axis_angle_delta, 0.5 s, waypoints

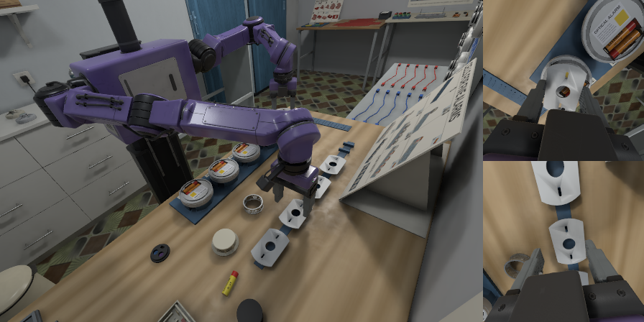R 645 0 49, 0 0 -100, 100 3 0, 70. L 391 342 89, 0 0 -100, -86 -52 0, 57. Base. Camera 829 -316 485, -58 53 -62, 74 66 -13

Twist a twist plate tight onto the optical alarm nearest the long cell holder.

right position: 0.0 0.0 0.0
left position: -0.4 -0.1 -1.3; gripper: 4.8
base: 0.0 0.0 0.0
